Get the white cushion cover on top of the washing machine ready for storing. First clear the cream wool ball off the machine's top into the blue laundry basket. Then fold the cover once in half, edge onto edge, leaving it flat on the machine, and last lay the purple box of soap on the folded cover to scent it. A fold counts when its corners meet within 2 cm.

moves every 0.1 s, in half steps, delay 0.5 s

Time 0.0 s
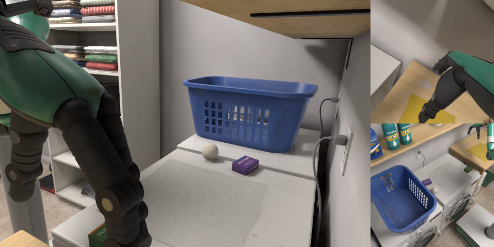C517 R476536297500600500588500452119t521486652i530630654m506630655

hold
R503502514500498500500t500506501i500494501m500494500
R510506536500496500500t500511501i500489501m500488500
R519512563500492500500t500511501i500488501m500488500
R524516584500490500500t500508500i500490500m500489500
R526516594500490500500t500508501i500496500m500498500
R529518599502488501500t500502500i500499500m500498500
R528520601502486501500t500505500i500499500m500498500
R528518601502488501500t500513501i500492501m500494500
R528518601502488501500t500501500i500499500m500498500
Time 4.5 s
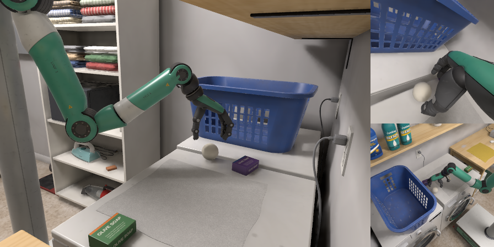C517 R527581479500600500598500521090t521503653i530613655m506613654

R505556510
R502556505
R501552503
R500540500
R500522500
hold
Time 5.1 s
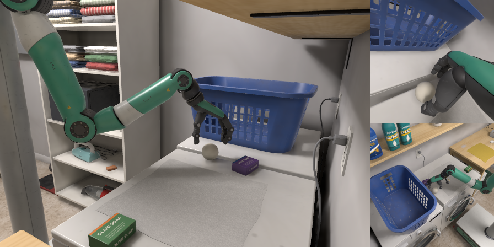C517 R528589480500600500598500521090t521503653i530613655m506613654

hold
R498498499
Rt500503500i500497500m500497500
Rt500509500i500491500m500492500
Rt500512500i500488500m500488500
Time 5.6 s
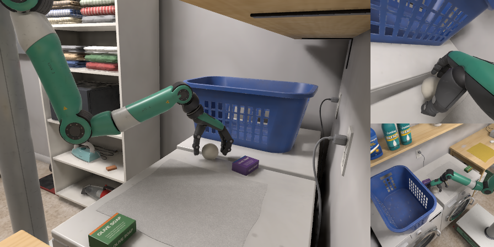C517 R528598481500600500598500521090t521503653i530613655m506613654

Rt500512500i500488500m500488500
Rt500511500i500489500m500488500
Rt500508500i500495500m500495500
Rt500502500i500496500m500496500
Rt500499500i500499500m500500499
Rt500503500i500496500m500498500
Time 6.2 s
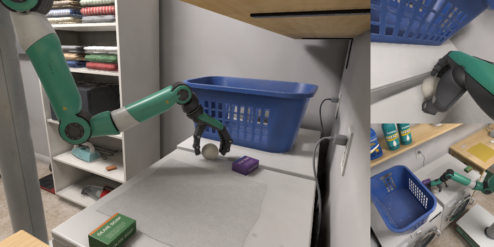C517 R528598481501600500598499521071t522512653i530603655m506604655

Rt500508499i500494499m500497499
Rt500509499
Rt501511499i500492499m500495499
hold
hold
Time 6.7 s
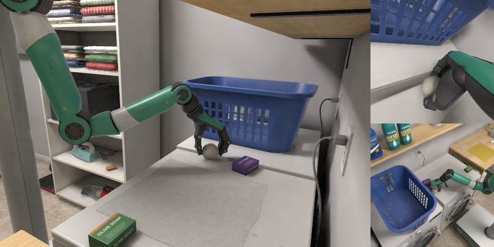C517 R528598481501600500598500521058t522517653i530596655m506596654

Rt501510499i500493499m500496500
R500496500t501509499m500497500
R500476500t501508499i500494500
R500452500t500506500i500496500m500498500
R502432501t500504500i500497500m500499500
R502420501t500503500i500498500
R500408500502498494500t500502500
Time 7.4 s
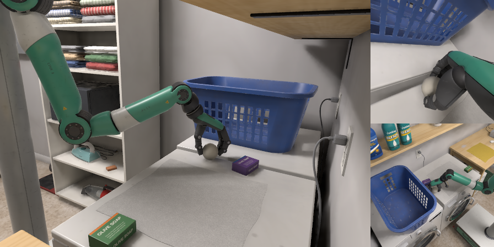C517 R528598481500600500598500521052t522520653i530593654m506593654

R496402499503496486500t500501500i500499500m500500499
R496398499504494484500
R498398499505494487500t500500499
R498396499505496487500m500500501
R498394499503496486500
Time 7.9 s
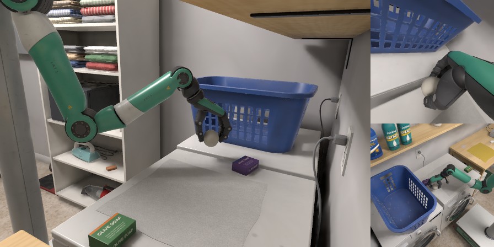C517 R528579481503600501598497521052t522520653i530593655m506593655

R498396499503496486500t500503500
R499398502504496484500
R499398513504496484500t501504500i500498499m500498499
R503404527506496485500t500503500
R510422553t500502500i500498500
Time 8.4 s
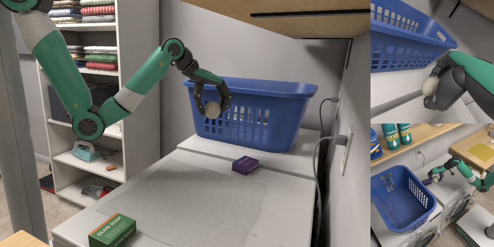C517 R527550481518598505595482525054t521519653i530593655m506593655

R516442577500500500500m500499500
R520466593498502506500t500504500i500497500
R522486598497504507500
R523500601497504507500t500503500i500498500
R523506603500504506500t500502500
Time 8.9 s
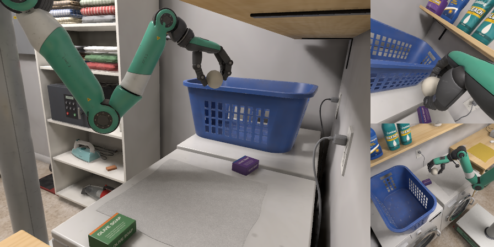C517 R529524487530595510591468527053t522519653i530593654m506592654

R521508602500504506500
R521508602498504506500t500501500i500499500
R523508603498504506500
R523508601500504506500
R521508596500504506500
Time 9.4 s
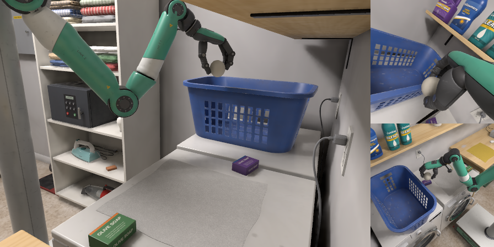C517 R535520514523597506594476525052t522520653i530593655m506592654

R520508589500502506500
R515506568499502504500
R511504543
R505502521
R502502505502500501500
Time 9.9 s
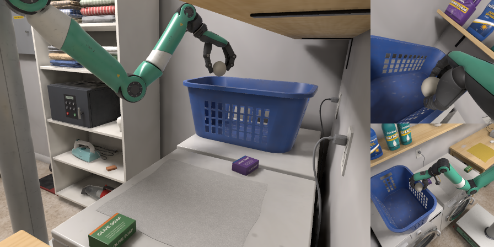C517 R540522542516599503596484521053t522519653i530593655m506592654

Rt500501500
hold
R500502500
R504520501499498504500
R506544502498498510500
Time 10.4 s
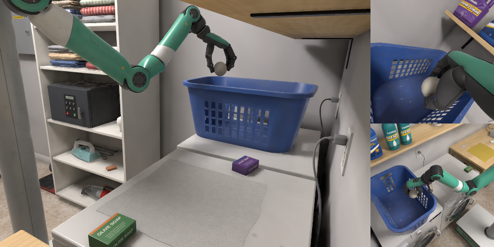C517 R543523553513599502597486520053t522519653i530593655m506592654

R509568504496498516500
R511584504495496519500
R512592507494494521500
R512594507496494522500
R512596507496496522500
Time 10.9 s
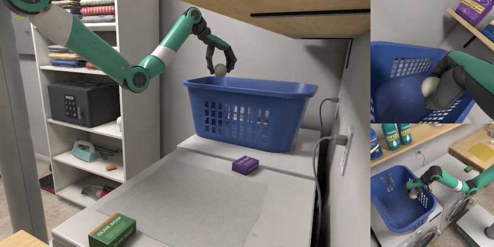C517 R543528553510600502597490521053t522519653i530593655m506592654

R513598505494496521500
R512598507494496521500
R512596507496496522500
R513586505496494522500
R511574504497496520500
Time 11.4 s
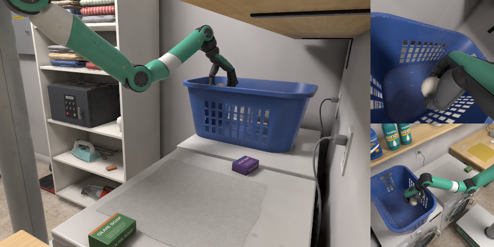C517 R546554555489599496596512525053t522519653i530593655m506592654

R507560503498498510500
R504552501
R504552501501500498500
R502552501
R501544503
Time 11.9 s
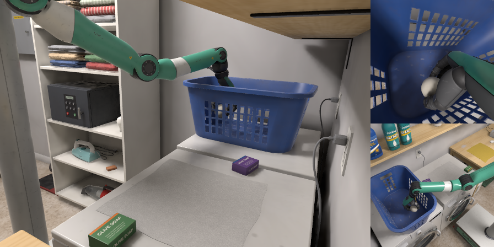C517 R548579556467594489590535528053t521519653i530593655m506592654

R501534503
R502520501
hold
hold
hold
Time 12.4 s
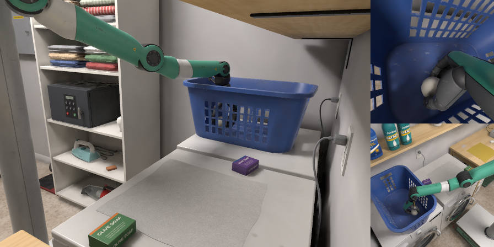C517 R548593556466593489589536528053t521519653i530593655m506592654

hold
Rt500501500
Rt500499500i500501500m500501500
hold
Rt500498500i500503500m500503500
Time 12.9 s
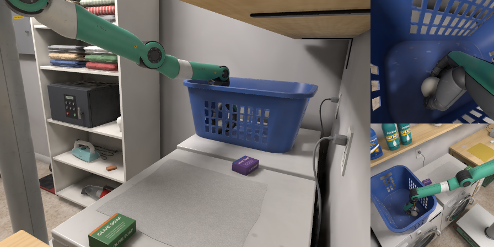C517 R549596557466594489589535528053t521519653i530593655m506592654

Rt500497500i500503500m500503500
Rt500495500i500506500m500506500
Rt500490500i500511500m500511500
Rt500491500i500512500m500512500
Rt500495500
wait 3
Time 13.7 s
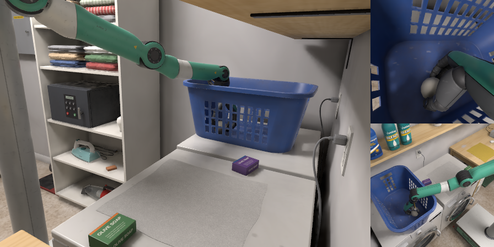C517 R549596557466594489589535528066t521513653i530600655m506599655

hold
R500498500
R500480500
R500458500
R500444500
R498440499
R494434498502502494500
R491432495503502486500
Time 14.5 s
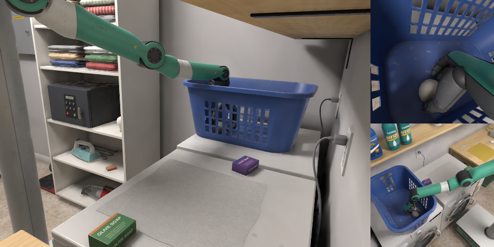C517 R549595557466594489589535528080t521508653i530608655m506608654

R490418494505504482500
R488402493506506479500
R486392492505506476500
R486392492505504476500
R485390494505504476500
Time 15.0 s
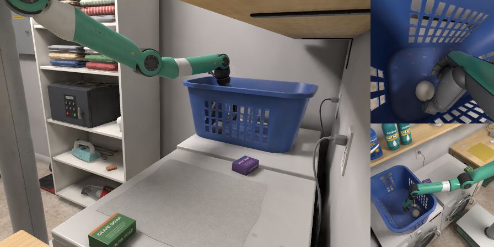C517 R548579556471595491591531528080t521508653i530609655m506608654

R484392492505506476500
R479396481506506474500
R470404467506506472500
R458428448505498481500
R449454427502490488500
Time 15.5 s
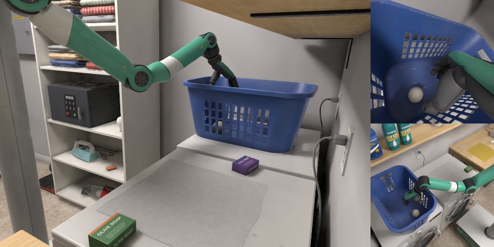C517 R545551555493600498597507525080t521508653i530609655m506608654

R444480412500488494500
R441498409500488496500
R441508407501488496500
R442512405501488496500
R446516406500488496500
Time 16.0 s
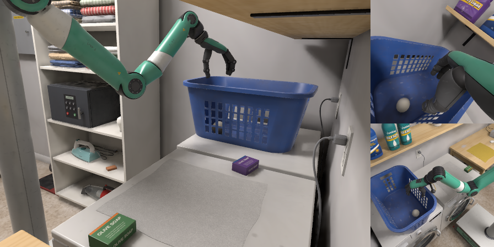C517 R537526545516599505596483523080t521508653i530609655m506608654

R448520405499488497500
R452526407500496500500
R458532409501506503500
R465536414500518506500
R471540414500528511500
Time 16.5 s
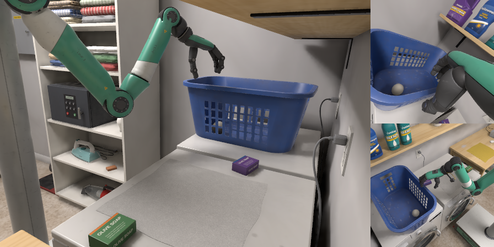C517 R521526520522597509591476533080t521508653i530609655m506608654

R473548415499534513500
R476554412498536512500
R479556410498536512500
R479558410498536510500
R479558410498536510500
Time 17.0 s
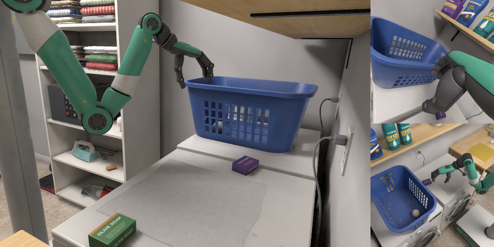C517 R509534495522597509593476528080t521508653i530609655m506608654

R479560410498536512500
R479560410498534512500
R479558410498534510500
R481554420498536510500
R484552430498536510500
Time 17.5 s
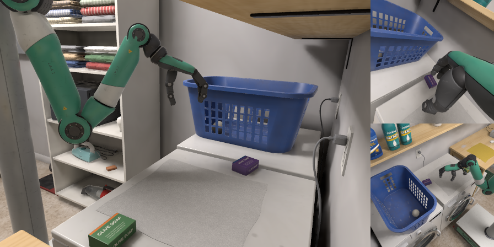C517 R502549471514599503599486496080t521508653i530609655m506608654

R486552437499530508500
R487554439498520506500
R488560442499510504500
R487568444
R488572446
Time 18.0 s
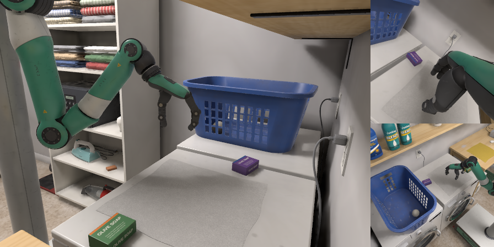C517 R495565447504600501593496464080t521508653i530609655m506608654

R489572451
R493562461
R495546473
R498526484
hold
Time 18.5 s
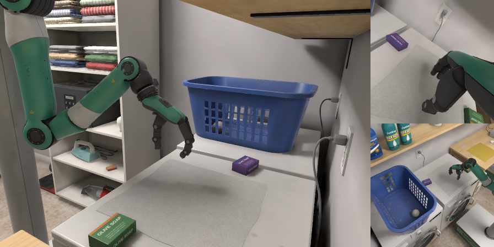C517 R491581431500600501588500452080t521508653i530609655m506608654

hold
hold
R500504500498508499500
R502508501498518499500
R501512503500526500500
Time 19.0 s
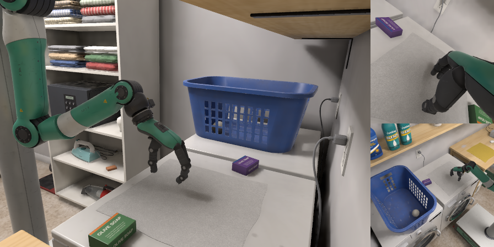C517 R489593423500600501588500452080t521508653i530609655m506608654

R501514503500532500500
R501516503500534500500
R501516503500534500500
R499516502500534500500
R501514503498532499500
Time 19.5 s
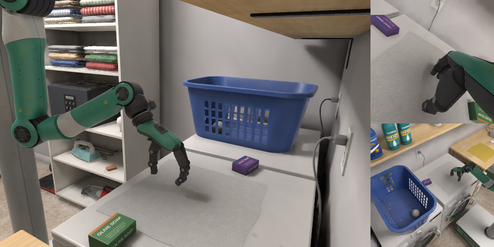C517 R490594423501600500583499444080t521508653i530609655m506608654

R501512503498524499500
R501510503500516500500
R500516500
R497520501
R484514509
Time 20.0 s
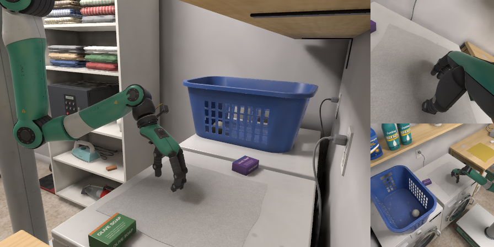C517 R490599424501600500561499420080t521508653i530609655m506608654

R472504517
R464504521499500502500t500499500
R462504522t500498500
R461504524
R462504522
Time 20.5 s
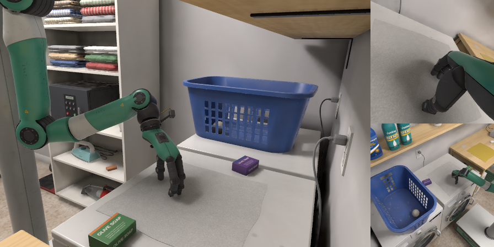C517 R489603425501600499552499415079t521508653i530609655m506608654

R464504521
R470504516
R483504511
Rt499498500
R497504501
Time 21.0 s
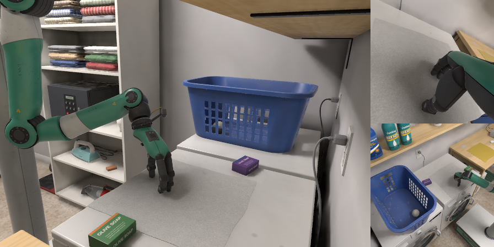C517 R480603430501600499552499415079t522508653i530609655m506608654

hold
Rt499498499
hold
hold
Rt499499500m500501500
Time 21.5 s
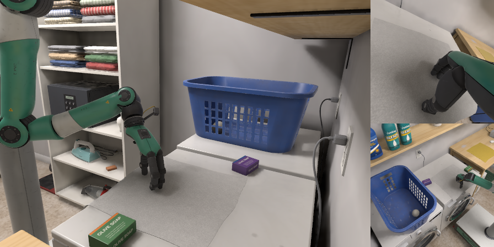C517 R475603433501600499552499415080t522508653i530609655m506608654

hold
R500500500
R500494500t499500500
R503486493503498499500
R507478481504494500500t500501500
R514472465509488499500
R516466448516480498500
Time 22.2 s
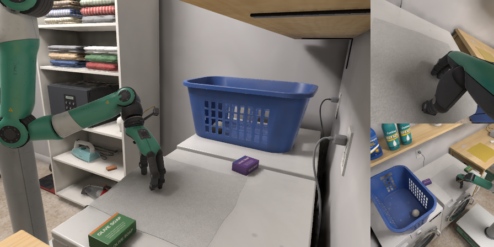C517 R475603433500600499552499415081t521507653i530609655m506608654

R511466438519476495500
R505468436521476491500
R498474439520474488500
R490482443518474487500
R480486452516476485500
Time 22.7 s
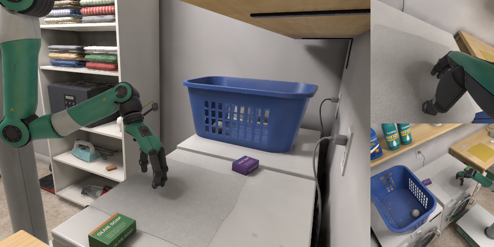C517 R477596426501600507560505420081t521507653i530609655m506609654

R471490459515476482500
R459494467514478480500m500499500
R452498473513478477500
R446502484512480475500
R440508494510484474500
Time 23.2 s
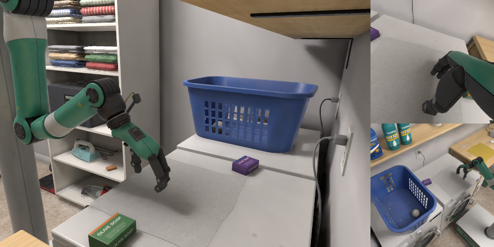C517 R476590411507596527579511439081t521507653i530609655m506609654

R437510504507486471500
R436512510505486470500
R438514517503490469500
R438516523501492468500
R442516527500494468500
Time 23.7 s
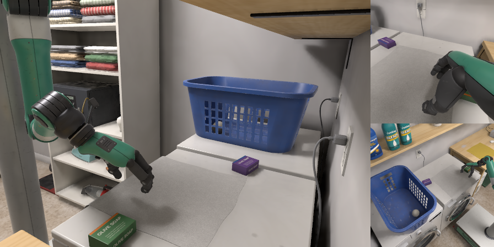C517 R463589405523588541590497457081t521507653i530609655m506608654

R449516528497496469500
R456518530497496469500
R462518533497496469500
R471518532495498468500
R480518531492500469500
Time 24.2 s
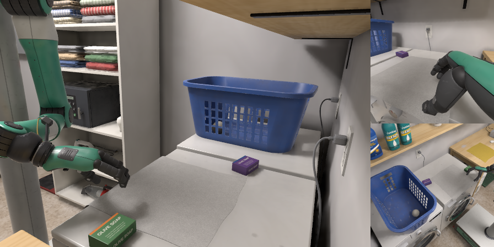C517 R446592410547577544587467464081t521507653i530609655m506608654

R487520527492502469500
R496522526492502469500
R507526522494500472500
R515530516492498476500
R515532510494500483500
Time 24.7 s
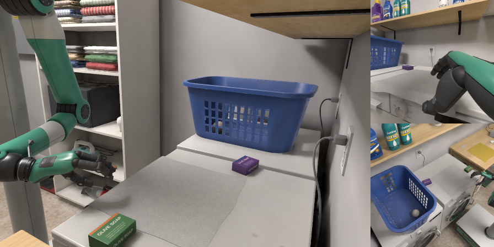C517 R438595417570560538571438467081t521507653i530609655m506608654

R511532504497500490500
R506524502498498495500
R502510501
hold
hold
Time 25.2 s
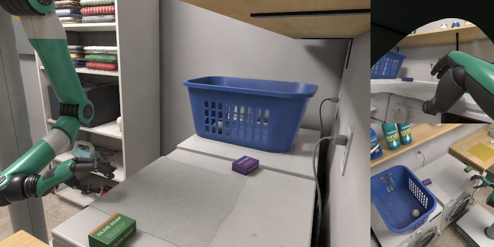C517 R440602422584543532552419472081t521507653i530609655m506608654

R505504498t501505500i500498499m500497500
R513508494t501506500i500497499m500495500
R519508490t501506500i500496499m500495500
R520506488t500506500i500494500m500495500
R520506488i500494500m500495500
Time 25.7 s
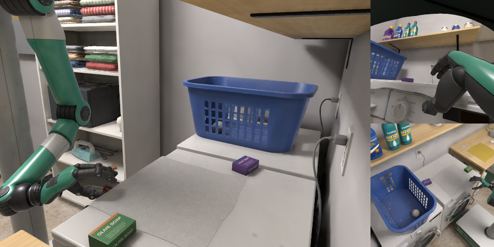C517 R441605422585541533550418473081t521507653i530609655m506608654

R517504489t500505500i500494500m500495500
R510502495i500495500m500495500
R503500499t500504500i500495500m500495500
R500496500t500503500i500495500m500495500
R498492499t500504500i500496500m500495500
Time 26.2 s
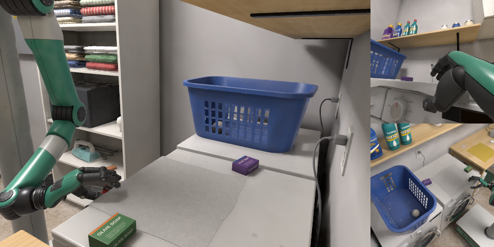C517 R446607420585541533550418473066t521515653i530602654m506601654

R497490501i500496500m500495500
R497492501t500504500i500496500m500495500
R497492503i500496500m500495500
R497494503t500504500i500496500m500495500
R497494503i500497500m500495500
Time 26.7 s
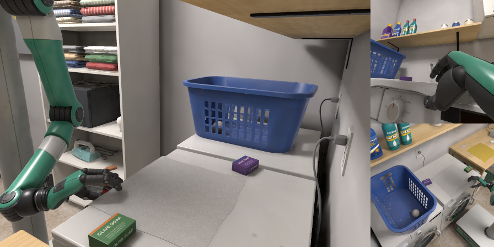C517 R447607419585541533550418473053t522520653i530594654m506593654

R497494501t500504500i500497500m500495500
R497494501t500504500i500497500m500495500
R497496501i500497500m500495500
R498496499t500504500i500497500m500495500
R498498499t500504500i500497500m500495500
